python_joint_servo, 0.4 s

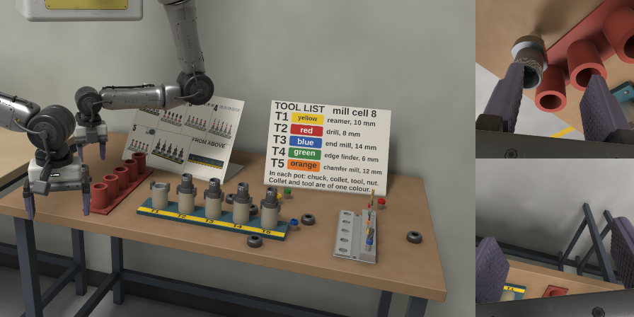R joints 56 36 -90 92 61 -71 75, 481 -180 240, 1 0 -100, -25 -97 0, 94. L joints 1 20 -99 110 -2 -90 90, -9 12 142, 0 0 -100, 14 99 0, 53. Torso joints 701. Base. Camera 1420 -342 736, -79 49 -38, 50 86 6
right.servo_j([0.982, 0.634, -1.575, 1.602, 1.064, -1.242, 1.311])
right.gripper.move(0.094)
left.servo_j([0.010, 0.348, -1.721, 1.916, -0.039, -1.575, 1.572])
left.gripper.move(0.053)
torso.move(0.701)
base.move(0.000, 0.000, 0.000)

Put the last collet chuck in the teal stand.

right.servo_j([0.982, 0.634, -1.575, 1.604, 1.063, -1.242, 1.312])
left.servo_j([-0.057, 0.282, -1.717, 1.841, -0.096, -1.564, 1.654])
